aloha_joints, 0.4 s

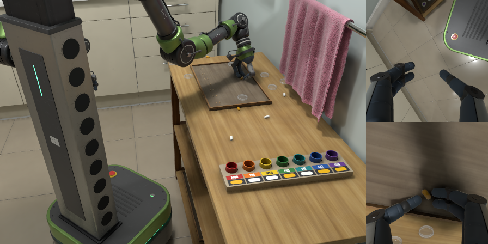R joints 10 20 78 -40 -107 -82, 551 -369 770, 0 0 -100, 45 89 0, 18, tips 0 -18 129, 12 17 131, -12 17 131. L joints 8 -43 123 0 -99 0, 189 236 687, 34 5 -94, -93 -14 -34, 49, tips 0 34 146, 12 -33 147, -12 -33 147. Torso joints 577. Base. Camera -733 -982 1482, 67 49 -55, 58 -81 -3
[0.143, -0.757, 2.145, 0.000, -1.736, 0.003, 0.39, 0.000, 0.034, 0.146, 0.012, -0.033, 0.147, -0.012, -0.033, 0.147, 0.169, 0.353, 1.368, -0.698, -1.874, -1.439, 0.14, 0.000, -0.018, 0.129, 0.012, 0.017, 0.131, -0.012, 0.017, 0.131, 0.577, 0.000, 0.000, 0.000]

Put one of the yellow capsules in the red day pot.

[0.142, -0.757, 2.145, 0.000, -1.737, 0.004, 0.39, 0.000, 0.034, 0.146, 0.012, -0.033, 0.147, -0.012, -0.033, 0.147, 0.169, 0.352, 1.359, -0.695, -1.866, -1.432, 0.09, 0.000, -0.015, 0.130, 0.012, 0.012, 0.131, -0.012, 0.012, 0.131, 0.577, 0.000, 0.000, 0.001]
